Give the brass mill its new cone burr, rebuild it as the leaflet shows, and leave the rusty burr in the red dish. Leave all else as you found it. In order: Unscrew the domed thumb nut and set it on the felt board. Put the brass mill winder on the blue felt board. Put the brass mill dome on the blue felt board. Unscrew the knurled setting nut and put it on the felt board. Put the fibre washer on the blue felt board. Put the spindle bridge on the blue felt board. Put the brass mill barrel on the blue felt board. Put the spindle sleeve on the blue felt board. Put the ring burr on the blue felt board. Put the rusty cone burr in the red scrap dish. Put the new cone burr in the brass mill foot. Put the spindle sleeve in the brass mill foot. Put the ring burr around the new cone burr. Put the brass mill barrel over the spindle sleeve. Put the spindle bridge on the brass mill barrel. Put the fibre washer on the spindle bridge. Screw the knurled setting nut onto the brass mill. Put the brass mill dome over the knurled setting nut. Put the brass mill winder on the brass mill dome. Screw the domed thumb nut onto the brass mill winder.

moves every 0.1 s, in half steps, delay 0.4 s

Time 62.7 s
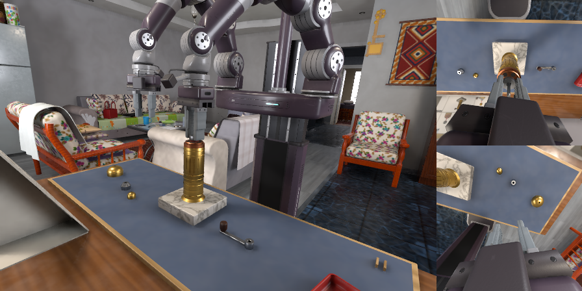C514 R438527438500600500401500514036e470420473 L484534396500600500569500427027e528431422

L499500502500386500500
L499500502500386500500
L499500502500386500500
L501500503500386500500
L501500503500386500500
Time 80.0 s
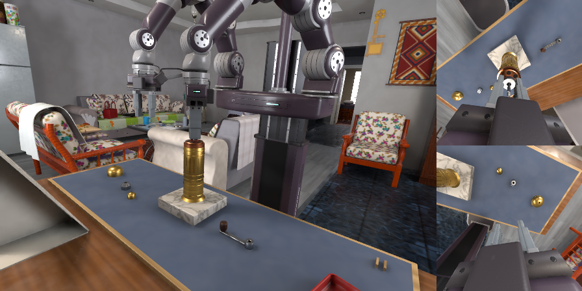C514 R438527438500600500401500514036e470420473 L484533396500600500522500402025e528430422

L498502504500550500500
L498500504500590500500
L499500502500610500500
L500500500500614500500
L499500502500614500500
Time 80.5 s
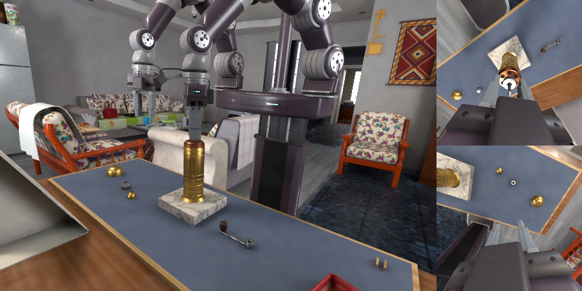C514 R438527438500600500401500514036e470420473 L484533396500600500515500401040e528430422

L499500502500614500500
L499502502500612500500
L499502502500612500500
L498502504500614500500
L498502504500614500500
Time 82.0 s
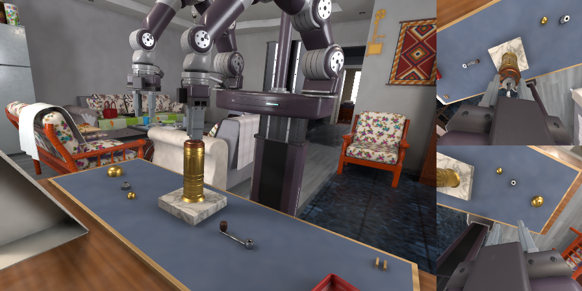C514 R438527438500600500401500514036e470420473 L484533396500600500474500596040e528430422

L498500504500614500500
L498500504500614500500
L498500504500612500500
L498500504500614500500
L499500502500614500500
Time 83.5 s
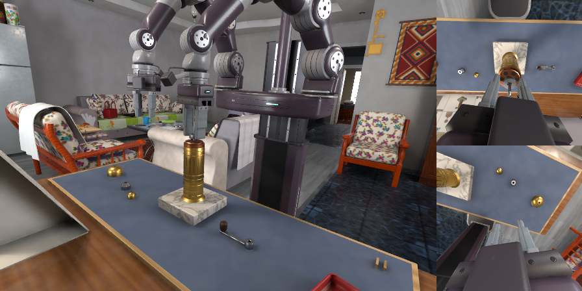C514 R438527438500600500401500514036e470420473 L484533396500600500568500426040e528430422

L498502504500492500500
L498500504500456500500
L498500504500416500500
L498500504500394500500
L498500504500388500500
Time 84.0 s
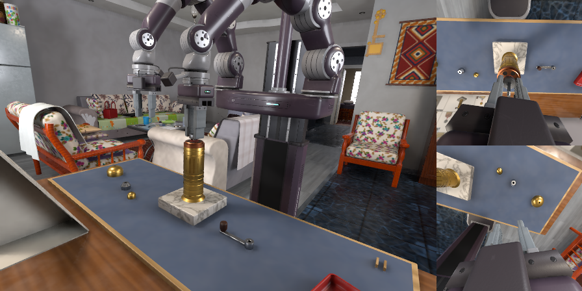C514 R438527438500600500401500514036e470420473 L484533396500600500569500428027e528430422

L498500504500388500500
L498500504500392500500
L498502504500392500500
L498502504500390500500
L498502504500388500500
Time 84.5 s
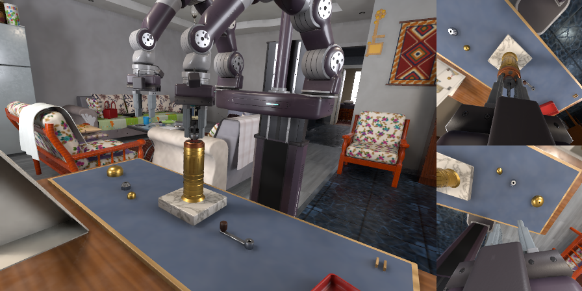C514 R438527438500600500401500514036e470419473 L484533396500600500600500508027e528430422

L498502504500390500500
L498502504500390500500
L498502504500390500500
L498502504500392500500
L498502504500392500500
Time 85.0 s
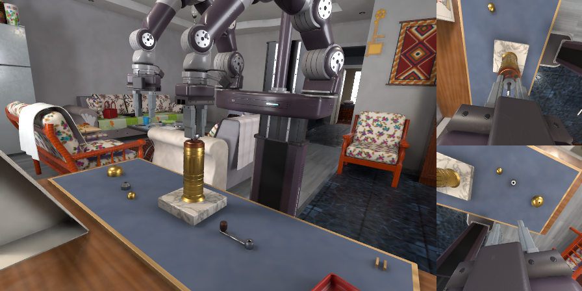C514 R438527438500600500401500514036e470420473 L484533396500600500548500588027e528430422

L498502504500390500500
L498502504500390500500
L500502504500390500500
L500502504500390500500
L500502504500390500500
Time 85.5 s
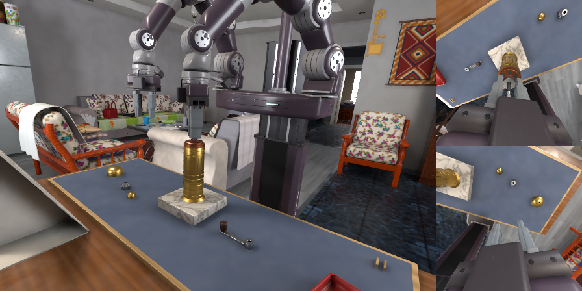C514 R438527438500600500401500514036e470420473 L484533396500600500463500593027e528430422

L500502504500390500500
L498502504500388500500
L498502504500390500500
L499502502500390500500
L501500503500398500500
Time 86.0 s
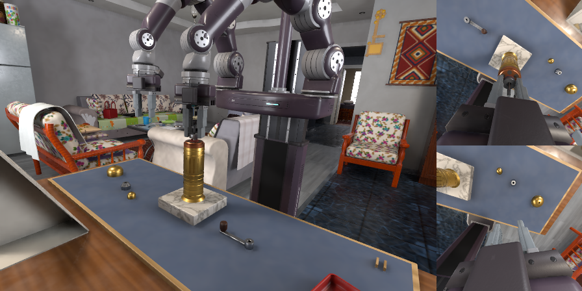C514 R438527438500600500401500514036e470420473 L484533396500600500402500520027e528430422

L499494502500434500500
L499488502
L498488504
hold
hold
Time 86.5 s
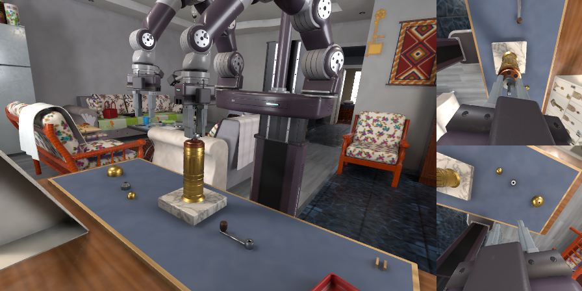C514 R438527438500600500401500514036e470420473 L484533396500600500427500432027e528430422

hold
L499502502
hold
hold
L499502502
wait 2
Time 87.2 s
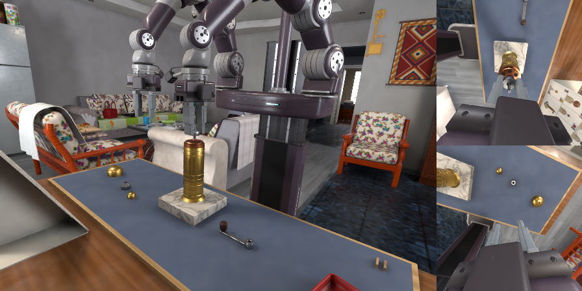C514 R438527438500600500401500514036e470420473 L484531396500600500430500429027e529429423

hold
L500484504
R501502503 L500466504
R510498494 L499446502
R521496486 L500436500
R531494476 L512440490500504500500
R537492468 L529452479500508500500
R547490459 L552484466500510500500
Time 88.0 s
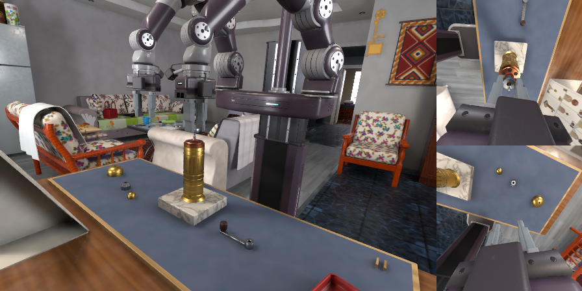C514 R439527438500600500401500514036e470419473 L485526396500600500429500429027e531426424

R554488454 L568516457499512497500
R556488453 L569540455499518497500
R555488452 L560550459498526499500
R555488452 L560560459498530499500
R555488452 L564568457498532499500
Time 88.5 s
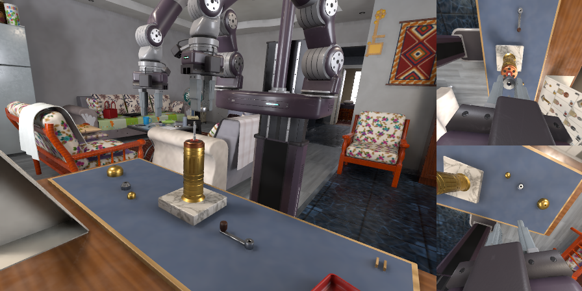C514 R448524429499600500401499514036e477418469 L492516390499600500426500433027e539420422

R555486452 L565574458500530500500
R556486450 L566578460498526499500
R557486448 L563582458498524499500
R557486448 L562582456498524499500
R553490451 L562582456498524499500
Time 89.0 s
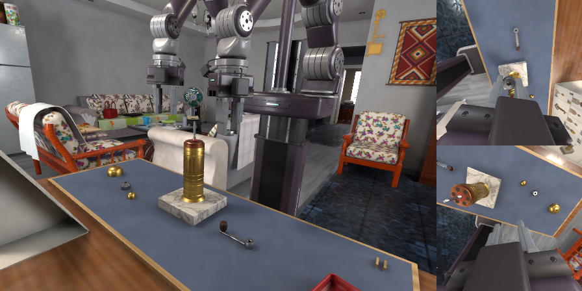C514 R462521417499600500401499514036e483418464 L508528379500600500413500451027e542423415

R548492455 L560578455497524501500
R541496465 L558576458497524501500
R533502472 L554574463497522501500
R523512483 L542564472498518499500
R512518490 L528556481498512499500
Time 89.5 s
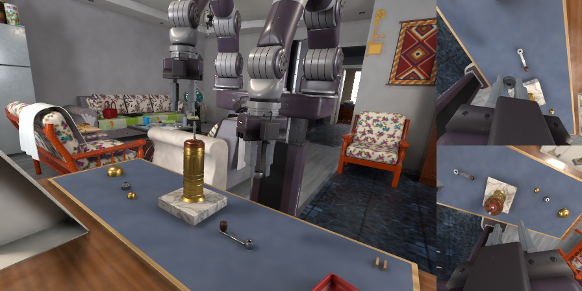C514 R478517402499600501401499514036e492420457 L526551366500600501404501474027e546437399

R503516499 L515552490
L506546497
L503530499
hold
hold
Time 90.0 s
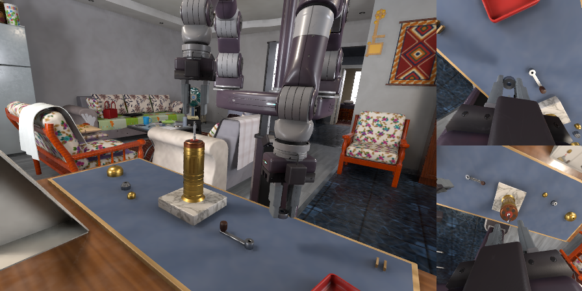C514 R484519396500600500401500514036e494422453 L537568358500600501401500489027e550450389

hold
hold
hold
L496498503
hold
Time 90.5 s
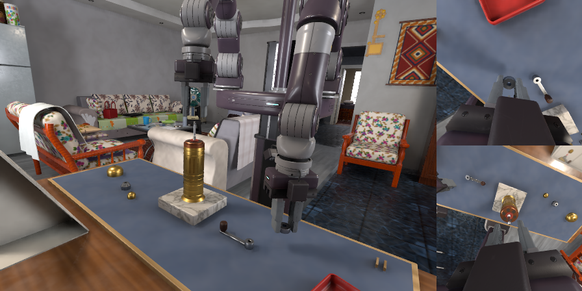C514 R484519396500600500401500514036e494422454 L538573357500600500401500489027e550453388

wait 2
R499518506 L501516503
R499536506 L501530503
R497558505 L499536502
R496570503 L497534501
R496558503 L496530503
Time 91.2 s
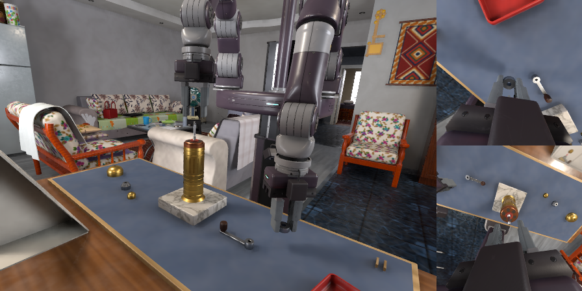C514 R484520396500600500401500514036e494423453 L537574357500600500401500489027e550454388

R498536504 L498524504
R500520504 L500516504
R502514505 L501512507
L498506504
hold
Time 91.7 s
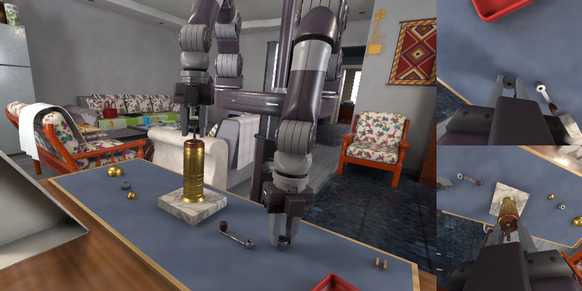C514 R484533396500600500401500514036e493429449 L537581357500600500401500489027e549461387

L498504504500502500500
R499502502500500500481 L498504504500502500515
hold
hold
R498500504498500499494
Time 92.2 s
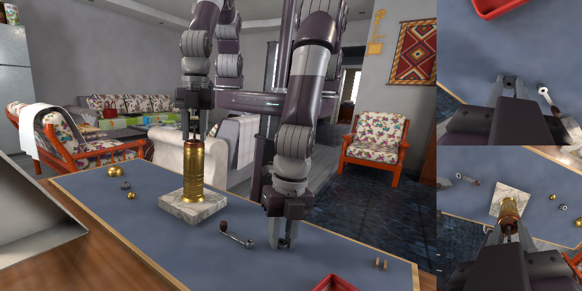C514 R484535396500600500401500514036e492431448 L537583357500600500401500489027e548463386

R498498504 L499496502
R498484504 L496480503
R498466504 L495460502498500499530
R498440504 L490446506
R495424504 L486442513500504500500
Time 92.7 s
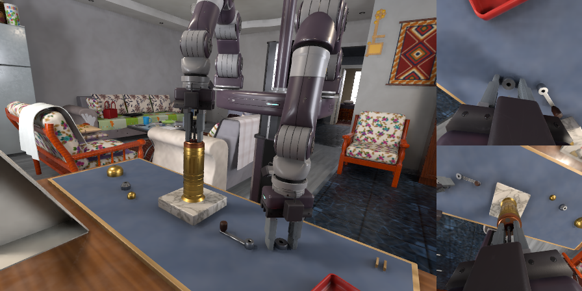C514 R484535396500600500401500514020e492431448 L537583357500600500401500490042e548463386

R491426509 L482442518500516500500
R482442518 L475444521500526500500
R455480533 L465434527501534498500
R432514548 L456420531501538498500
R421544556 L452412536500540500500
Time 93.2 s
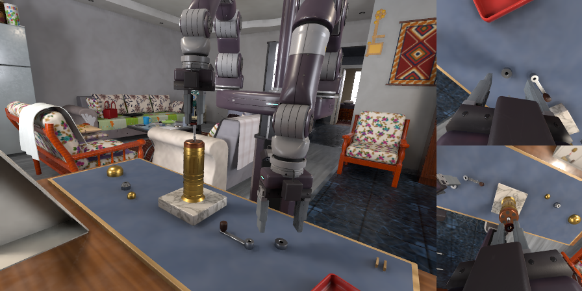C514 R483520396500600499401500514020e493422454 L534570359500600499400500495072e548451390

R424562555 L451412537502540501500
R425572553 L453412538503540499500
R426578554 L453414538503540499500
R427580552 L454422537503540499500
R431580550 L455430533501538498500
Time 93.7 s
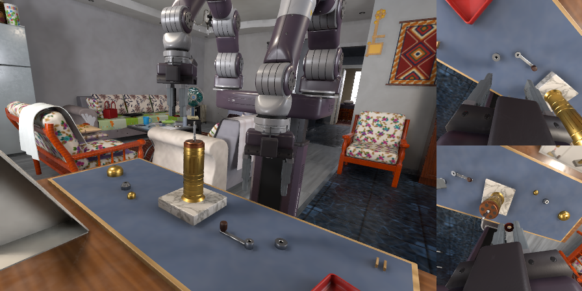C514 R468524407501600500401501514020e485422458 L524550366500600499404500527072e545435401

R433578546 L455440533501538498500
R434578544 L456446531502540501500
R430582547 L460456529502538501500
R430586547 L463464528502532501500
R433590546 L455466533501528498500
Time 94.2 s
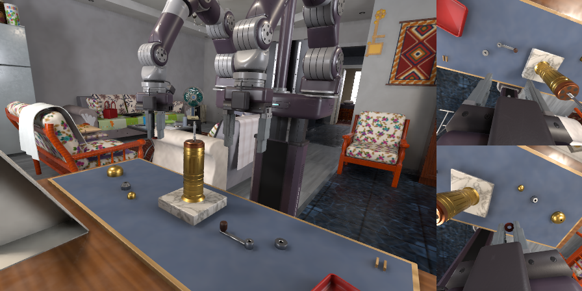C514 R451542418501600500401501514020e474430457 L514532374500600499417501556072e544425411

R442592542 L443464540500526500500
R460580529 L429466553500530500500
R481560515 L422474563502534501500
R495532506 L429488558503532499500
L442502546500528500500
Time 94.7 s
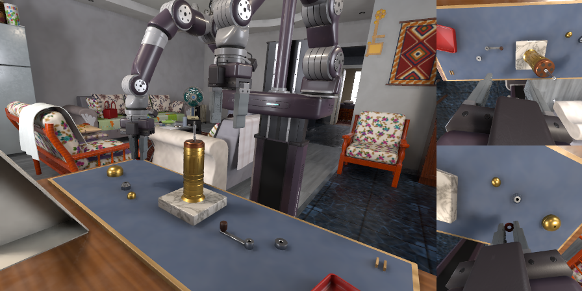C514 R433565430501600500401501514020e456450458 L501520383500600499440500580072e542420419

L461516531500518500500
R501502503 L475524521
L488518510502502501500
L495506504
hold
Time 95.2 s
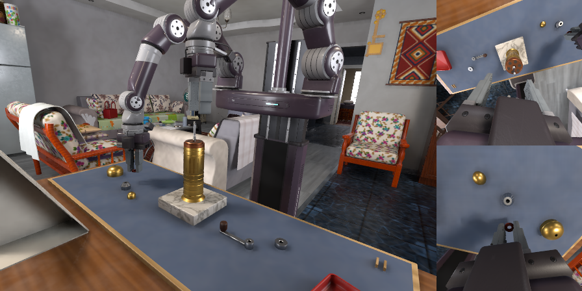C514 R430573431500600500401500514020e453456458 L486516394500600499461501592072e535421424

hold
hold
hold
hold
hold
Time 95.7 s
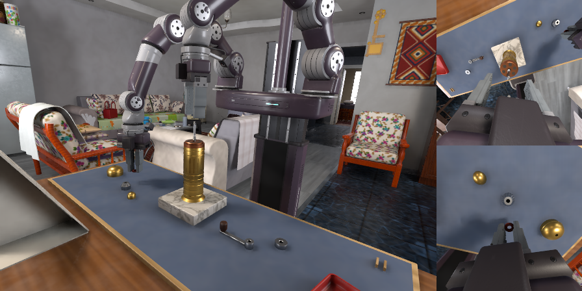C514 R430573432500600500401500514020e454456458 L484519396500600500463500593072e532423425

R499502502
R500502500
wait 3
R498516504 L499516502
R500528504 L499532502
R500536504 L497558501
R498534504 L497572501
R498532504 L499570502
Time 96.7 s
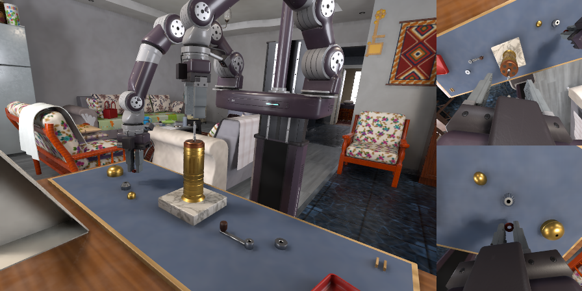C514 R430573431500600500401500514020e453457457 L484519396500600500462500593072e532424424

R498526504 L500556504
R499518502 L500538504
R499512502 L500524504
R499506502 L501512503
hold
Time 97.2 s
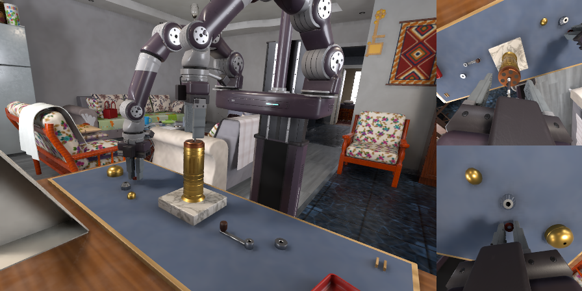C514 R430581432500600500401500514020e452463457 L484533395500600500462500593072e528430422

hold
R498502504500500500516 L498500504500500500480
hold
hold
hold
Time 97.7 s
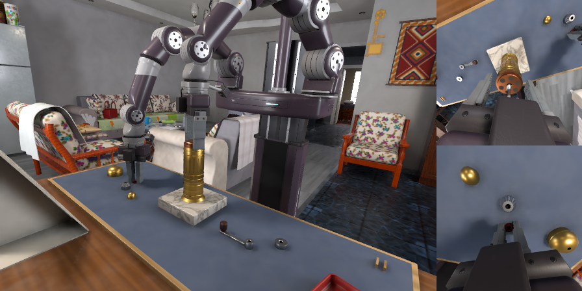C514 R430583432500600500401500514020e452466456 L484538395500600500462500593072e526433421

R499498502 L499498502
R502484501 L499484502500500500494
R502464501500498500538 L498462504
R507436499500492500500 L498432504
R514416499500488500500 L498414504
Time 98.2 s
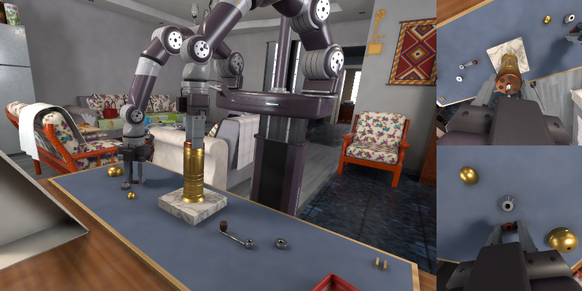C514 R430583432500600500401500514036e452465456 L484538396500600500462500593056e526433421

R523404494500482500500 L501414503
R530406491501480498500 L507428499
R535426489501480498500 L527444483
R539450487496484498500 L553462469
R537470486488486498500 L577490457
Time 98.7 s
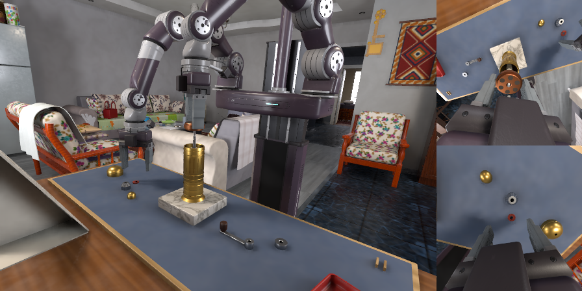C514 R433566431499600499400499506074e457449458 L484522396500600500462500593055e532424424

R537482486478488495500 L590516450498500499500
R542490481471488496500 L591540448
R549494476466488496500 L587554451
R554496474466488496500 L581562450
R558498472464486495500e549512531 L580564452e521512468
